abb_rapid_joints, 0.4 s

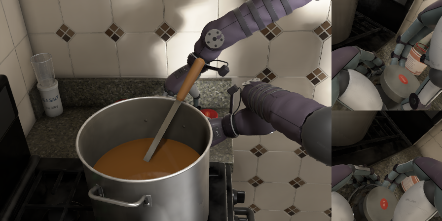R joints -6 25 -8 95 3 27 -33, 660 -261 999, 0 0 -100, 91 40 0, 58, tips 12 5 140, 25 77 140, 7 78 140, -9 34 61, -22 33 54. L joints -16 67 40 87 47 -64 -3, 659 -259 959, 56 -66 -50, -76 -64 0, 103, tips 15 20 139, 21 -97 141, 4 -99 141, -12 -94 136, -27 -92 121. Torso joints 521. Camera 581 674 1668, 11 -82 -57, -99 -10 -5
T_ROB_R: MoveAbsJ [-5.5,25.0,-8.2,94.8,3.1,27.1,-33.1], vmax, fine, tool0;
T_ROB_R: g_MoveTo 57.9;
T_ROB_R: Set_thumb [12.2,4.9,140.0];
T_ROB_R: Set_index [24.5,77.5,140.4];
T_ROB_R: Set_middle [6.8,78.1,140.0];
T_ROB_R: Set_ring [-8.9,34.4,60.7];
T_ROB_R: Set_little [-22.0,33.4,54.4];
T_ROB_L: MoveAbsJ [-16.0,66.9,39.7,86.7,47.2,-64.1,-3.0], vmax, fine, tool0;
T_ROB_L: g_MoveTo 102.9;
T_ROB_L: Set_thumb [15.2,19.7,138.9];
T_ROB_L: Set_index [21.5,-97.1,140.9];
T_ROB_L: Set_middle [4.4,-99.2,140.7];
T_ROB_L: Set_ring [-12.4,-94.1,135.9];
T_ROB_L: Set_little [-27.3,-92.4,121.0];
Set_torso [521.0];

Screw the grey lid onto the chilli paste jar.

T_ROB_R: MoveAbsJ [-42.7,34.7,-48.8,104.1,-11.1,15.3,23.4], vmax, fine, tool0;
T_ROB_R: g_MoveTo 43.4;
T_ROB_R: Set_thumb [19.5,46.7,131.0];
T_ROB_R: Set_index [21.9,56.3,135.2];
T_ROB_R: Set_middle [5.2,56.2,134.0];
T_ROB_R: Set_ring [-8.9,35.4,57.7];
T_ROB_R: Set_little [-23.0,34.4,52.5];
T_ROB_L: MoveAbsJ [-16.2,67.1,39.5,86.6,46.9,-64.6,-2.9], vmax, fine, tool0;
T_ROB_L: g_MoveTo 87.7;
T_ROB_L: Set_thumb [12.2,-17.3,145.0];
T_ROB_L: Set_index [18.5,-69.1,138.9];
T_ROB_L: Set_middle [5.8,-82.4,139.5];
T_ROB_L: Set_ring [-10.4,-88.1,136.9];
T_ROB_L: Set_little [-27.3,-92.4,120.9];
